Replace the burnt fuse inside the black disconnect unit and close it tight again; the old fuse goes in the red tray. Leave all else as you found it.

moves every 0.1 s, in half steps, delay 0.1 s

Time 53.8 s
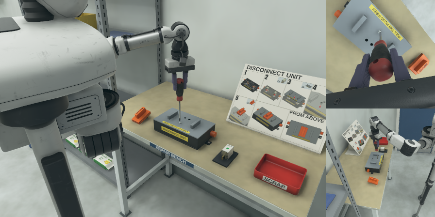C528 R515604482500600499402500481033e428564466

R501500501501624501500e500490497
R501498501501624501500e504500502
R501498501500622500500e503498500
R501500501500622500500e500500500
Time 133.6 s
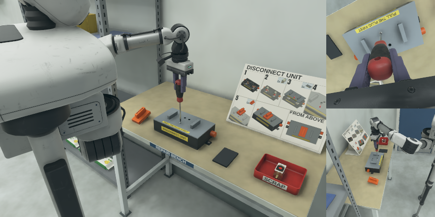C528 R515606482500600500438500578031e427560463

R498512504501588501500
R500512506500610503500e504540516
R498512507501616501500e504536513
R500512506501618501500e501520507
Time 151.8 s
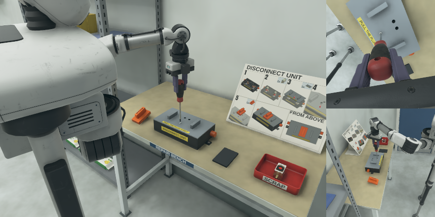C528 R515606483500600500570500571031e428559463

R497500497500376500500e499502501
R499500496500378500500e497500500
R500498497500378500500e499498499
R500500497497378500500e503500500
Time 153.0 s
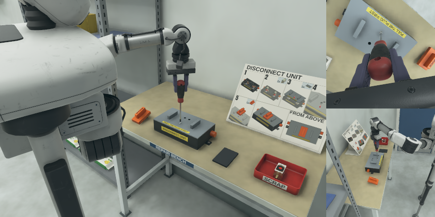C528 R516606482500600500403500477031e428559463

R501514501500426500500e503520509
R500526500500480500500e498532513
R499520499500542500500e498534513
R497514500500586500500e498520507
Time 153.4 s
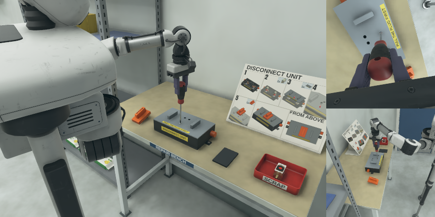C528 R516607482500600501419500442031e428562464

R499512501499608501500e498522507
R497512503499612501500e501530510
R496512501501612501500e500536511
R496512501501612501500e498516504
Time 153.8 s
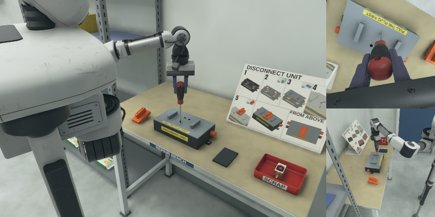C528 R515608481501600500403501524031e428568466

R497512503501614501500e497502500
R497512503500614503500e500508503
R498512504501614501500e501512504
R498512504501614501500e500510503
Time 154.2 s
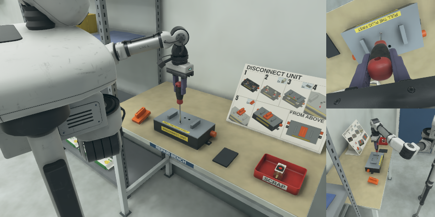C528 R515608482501600500442500581031e428569466

R498512504501612501500e499496499
R500512503501612501500e501502501
R500512503501612501500e500500500
R501512504501614501500e501496499
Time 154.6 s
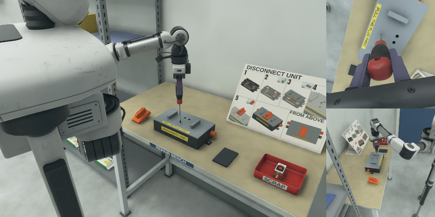C528 R515608482501600500519500598031e428569467

R501512504501614501500e503510503
R503512503501612501500e500500500
R503512503501604501500e500498500
R501512501501594501500e501510504
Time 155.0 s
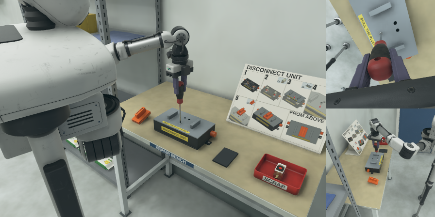C528 R515608483500600500583500556031e428569467

R501512501501580501500e504520507
R501512501500566500500e501506501
R500512503500540500500e499498499
hold
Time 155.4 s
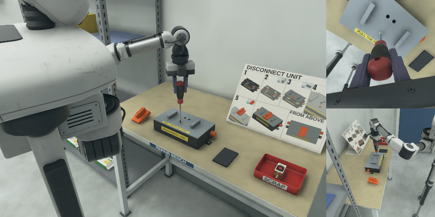C528 R515608483500600500600500510031e429570467

R500512500501510501500
R500512500501508501500
R501512501501510501500
R501512501500524500500
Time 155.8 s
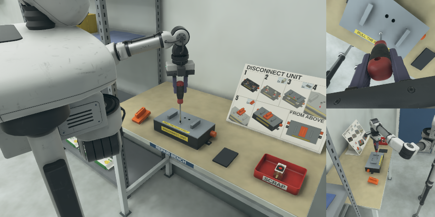C528 R515608483500600500600500506031e429569467

R501512501500542500500
R501512501501552501500e501504501
R501512501501550501500e496482493
R501512501500534500500e496480493
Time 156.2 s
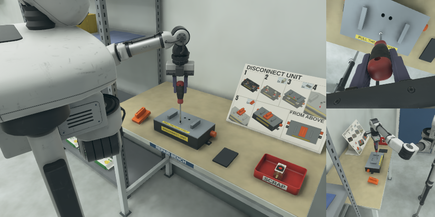C528 R515608483500600500598500482031e429570467

hold
hold
hold
R500508500500494500500
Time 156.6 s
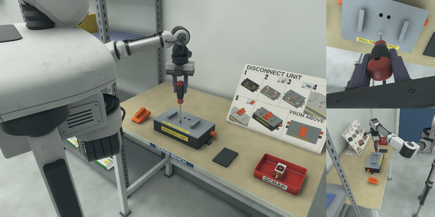C528 R515608483500600500597500475031e429567466

R500500500500480500500
R500484500500482500500
R504464499500492500500
R524448494496492498500e528470498
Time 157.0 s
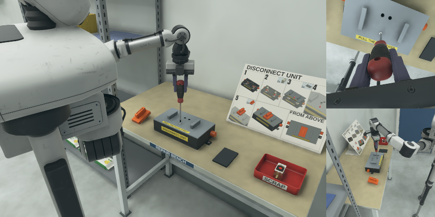C528 R516606483500600500599500485031e429566466

R550446486492484497500e551466502
R580464480487476495500e570478508
R600486475483472494500e583494513
R610498474480468494500e589502513
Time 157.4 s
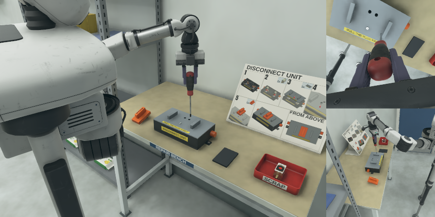C528 R531597479504600491600496501031e443561467

R613500474482466492500e587506509
R611504476482468492500e585510506
R610512474482468492500e582514503
R608518476482468492500e578520501
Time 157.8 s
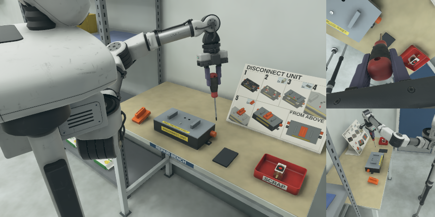C528 R552597474510598481597494523031e457562468

R610524477482468492500e572528498
R607530477482468492500e570526495
R606538478483468491500
R603544481483470491500
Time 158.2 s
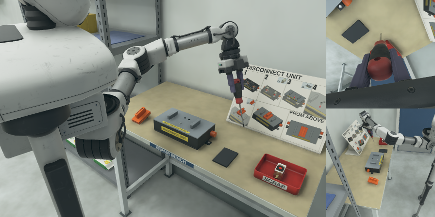C528 R574603469520594472589494545031e474566468

R600546481482470492500
R600548481483470494500e563534485
R600550481485470492500
R594554484485472492500
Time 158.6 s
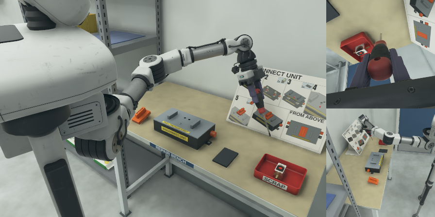C528 R596613465531589466577497564031e488574465

R581562487486476494500
R547574497493484495500e526540495
R511580509e493536507
R475574529
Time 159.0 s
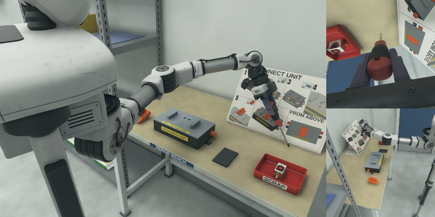C528 R609630463539585465566500575031e498584463

R455566542501500501500
R447574549
R455580542507500507490
R462588535507500507490e474528510
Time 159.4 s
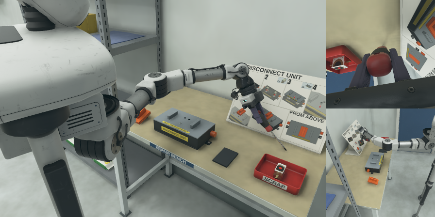C528 R601641470541584464566500575031e491591467

R469588529507500507490e487526507
R479578519507500507490e493526501
R485566514e500524500
R491550508e501516499
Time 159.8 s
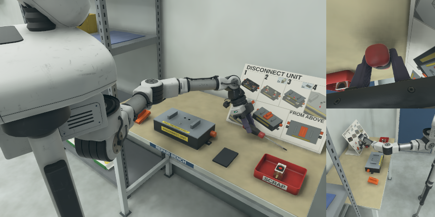C528 R595657475539585465567500575031e486599468

R494538505e501512499
R497522503
hold
R499508501
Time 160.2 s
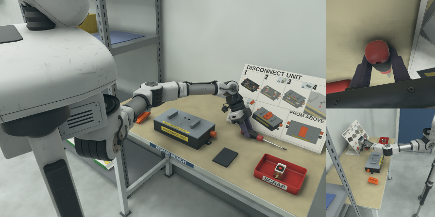C528 R594662475539586466566500575031e486601468

hold
hold
hold
R500508503503500503515
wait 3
R499508501
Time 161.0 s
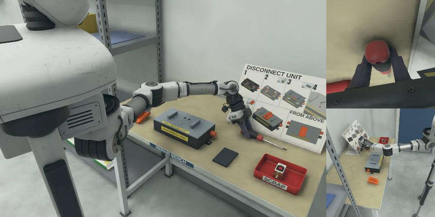C528 R594662476538586466567500575039e486601468

hold
Re499510499
Re500532497
Re500548494
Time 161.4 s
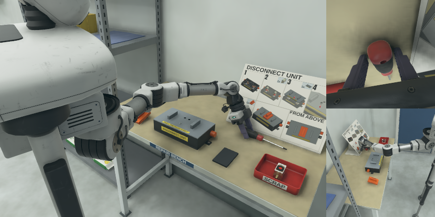C528 R594662476538586467567500575046e486604468

Re503554492
Re506552489
R500502500e509554486
Re509552483
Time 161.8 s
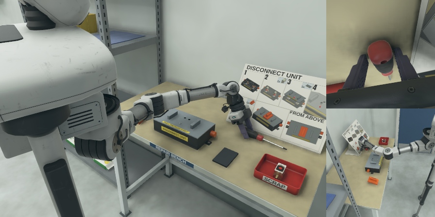C528 R594662475537587467567500575046e487612466

Re512550481
Re514546479
R500486500
R500464500
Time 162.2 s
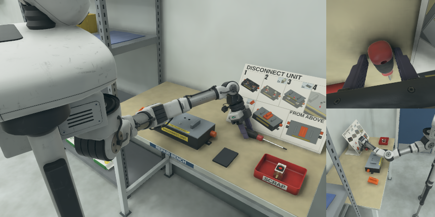C528 R594662475537587467566500575046e489622463

R493436504503502497500
R481420506506506495500
R454426518519516494500
R427440533531524493500e432478530
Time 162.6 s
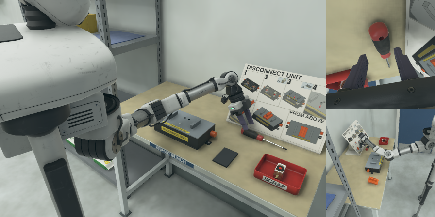C528 R590647477539587470570493571046e485618465

R408452542539530492500e412480532
R404460543541532492500e404486526
R402462544544532492500e403490519
R402464544544534492500e402492512
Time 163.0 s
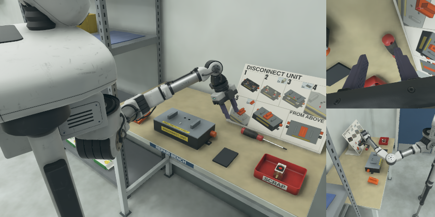C528 R570637487540591489582470548046e465615471

R398466543543534493500
R395470540543532496500
R395474537543532499500
R394480533542532502500e399500485
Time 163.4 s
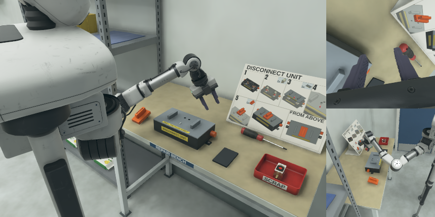C528 R548630496544590507589456514046e444615471

R393484531542532504500e395500478
R390488528542530504500e395504469
R389494524542530507500
R387500520542528510500
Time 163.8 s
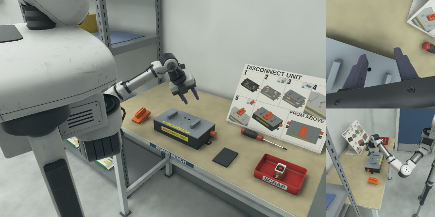C528 R528628501545586523589458484046e427616467

R386502518541528511500
R388504517539526513500
R388506517541526514500e405520424
R388506514542526513500e407520412
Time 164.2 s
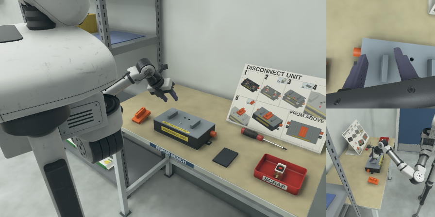C528 R504628505545580539586474456046e406620455

R395504513538524511500
R408502512534520510500
R430502510525516509500e467540435
R453502505517512506500e492548456
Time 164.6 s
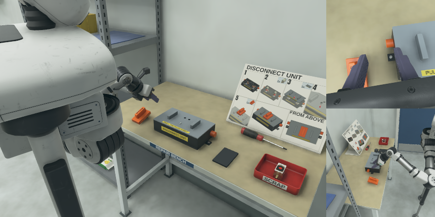C528 R483628508546571553578495438046e389626436

R476502503508506503500e501534477
R490502501e500514492
hold
R500500500500500500500
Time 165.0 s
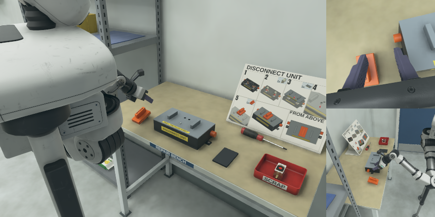C528 R479629508547569555576500434046e388633430

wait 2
Re513518502
Re527536505
Re532544505
hold
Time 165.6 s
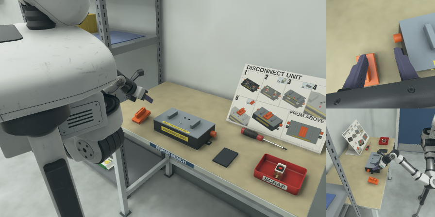C528 R479628508547569555575500434046e390636431

hold
hold
hold
B499502500
B495509500
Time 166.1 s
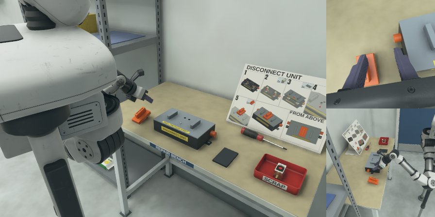C528 R479629508547569555576500435046e392639431

B490518500
B486525500
B485527500
B487523500
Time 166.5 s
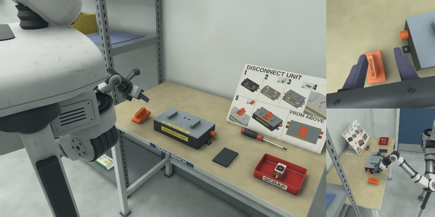C528 R472629512547569555576500435046e386639435

B492514500
hold
hold
hold
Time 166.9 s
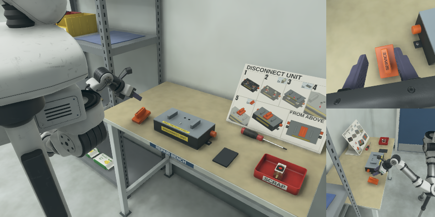C528 R465629515547569555576500434046e379639438

hold
hold
hold
hold
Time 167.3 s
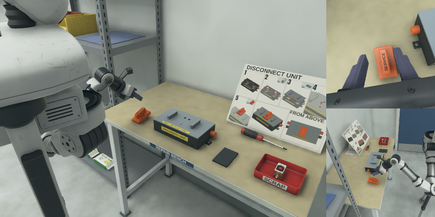C528 R466629515547569555576500435046e380639438

R504516507
R509536513
R515558519
R517568525500502500500e506518489
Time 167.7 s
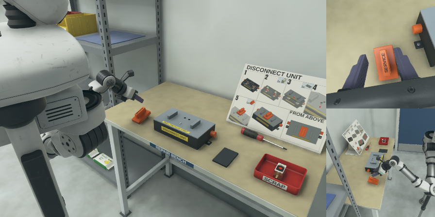C528 R467634517547569555576500434046e381641437

R519572526e489494491
R516568523501500501500e479476498
R514554517e479472501
R509538513e481472504
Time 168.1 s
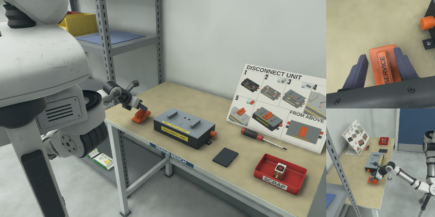C528 R472649522547569554575501434046e379640436

R504520507e489482502
hold
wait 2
R501502499500500500460
R501502499500500500460
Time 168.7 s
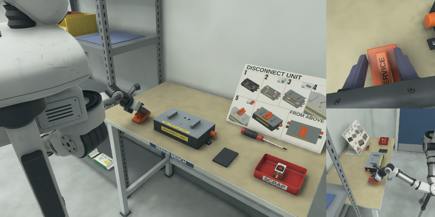C528 R472652523548569555575501434046e377638436

R501502499499500501460
hold
R500500500500500500462
hold
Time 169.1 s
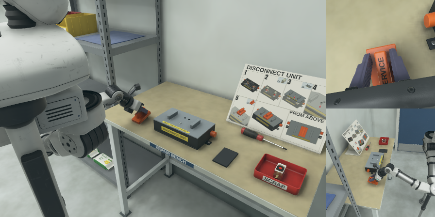C528 R472652523547569554575501434018e377638436

hold
hold
R499490501e494484505
R501472501e483458514
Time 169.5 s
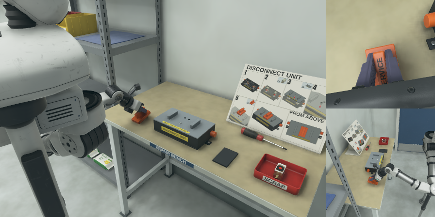C528 R472651523547569555575501434017e377637437

R503446500e482440522
R503422497
R512410492499502501500
R532408481496502504500
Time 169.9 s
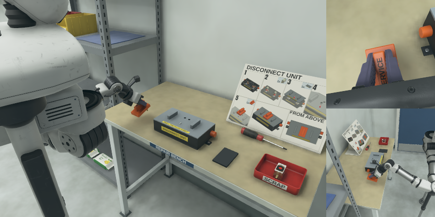C528 R472639523547569555575501434017e374627440

R558428468493500507500
R581460455490500507500
R591484448488500508500
R595496447490500510500
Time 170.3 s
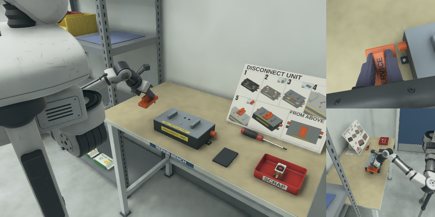C528 R488627514543576549575500434017e383613456

R597498446490500510500
R597498446487500509500
R595498444487500509500
R595498444488500511500
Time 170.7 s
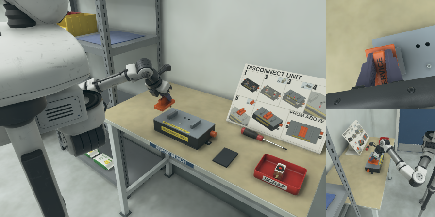C528 R508626502537582542575500434017e401606470

R588504448490500510500e600464546
R578514455490500507500e585476533
R555524468493500504500
R529530484
